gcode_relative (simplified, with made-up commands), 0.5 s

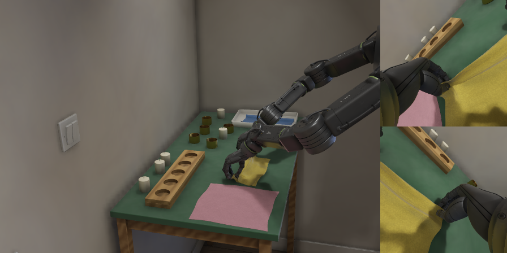R 588 -86 18, 2 0 -100, 100 0 2, 6, tips 14 31 104, 18 49 106, 3 51 106, -12 52 103, -26 54 93. L 589 107 18, 3 0 -100, -100 0 -3, 6, tips 12 -32 103, 19 -48 105, 3 -53 105, -12 -51 103, -25 -53 93. Base. Camera 262 1504 749, 31 -88 -35, -95 -32 -5

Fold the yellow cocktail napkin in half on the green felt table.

T1 G91 G1 X3.7 Y-0.2 Z0.8 A0.0 B0.0 C0.0 S36.9
T1 M100 (thumb) 0.3 -2.1 0.2
T1 M100 (index) 0.5 3.2 -0.9
T1 M100 (middle) 1.5 0.1 -1.3
T1 M100 (ring) 1.4 0.8 -0.4
T1 M100 (little) 1.5 3.4 -0.6
T2 G91 G1 X3.9 Y0.1 Z1.3 A0.0 B0.0 C0.0 S36.9
T2 M100 (thumb) -0.2 2.7 -0.1
T2 M100 (index) -0.8 -5.0 -1.1
T2 M100 (middle) 0.3 -6.7 -0.1
T2 M100 (ring) 1.1 -2.0 -1.0
T2 M100 (little) 0.3 -0.8 -0.3
